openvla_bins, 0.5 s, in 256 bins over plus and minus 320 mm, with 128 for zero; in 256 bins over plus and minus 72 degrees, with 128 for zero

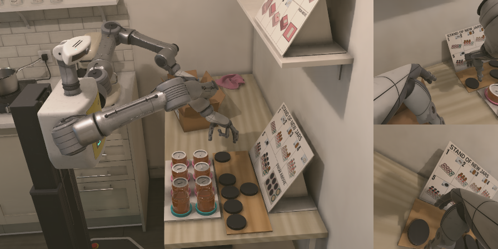R 162 63 1829, 5 86 50, 97 7 -22, 94, tips 10 -3 134, 26 106 136, 7 108 135, -11 44 71. L 20 -127 1953, 9 98 17, -99 11 -8, 104, tips 9 10 133, 25 -111 135, 7 -113 135, -11 -44 71. Base. Camera 1101, -5 -86 -50

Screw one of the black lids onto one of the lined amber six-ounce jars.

129 146 139 129 146 138 198 128 129 128 128 127 128 128 127 128 128 128 128 128 128 128 128 128 128 255 128 128 128 128 128 128 128 128 128 128 128 128 128 128 128
